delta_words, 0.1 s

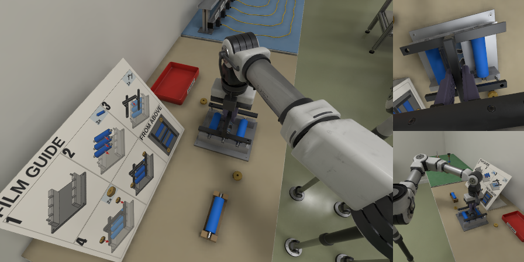R 83 478 379, 0 100 0, 94 0 -34, 13. Base. Camera 576, -3 82 56, 100 4 0

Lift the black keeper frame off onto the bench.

R up 3 close 13 B500500500
